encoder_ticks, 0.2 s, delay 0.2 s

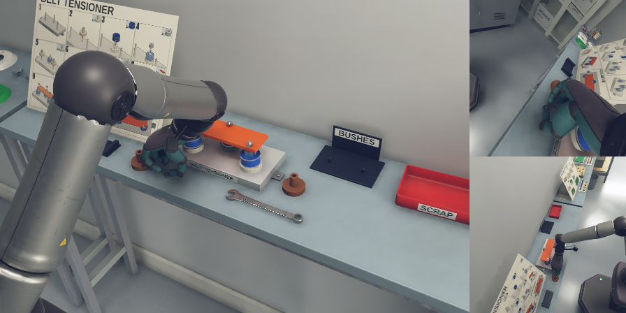R joints 16 39 20 88 27 63 -112, 529 90 885, 0 0 -100, -13 99 0, 10, tips 17 29 107, 18 65 108, 7 43 75, -10 40 66, -21 39 60. Torso joints 606. Base. Camera -100 -523 1641, 64 43 -64, 52 -85 -6
2231,2495,2272,3050,2360,2762,772,10,17,29,107,18,65,108,7,43,75,-10,40,66,-21,39,60,606,0,0,2048

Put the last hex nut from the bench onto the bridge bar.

2231,2506,2274,3055,2359,2746,759,10,18,29,106,18,65,108,6,44,74,-10,41,66,-21,39,60,606,0,0,2048
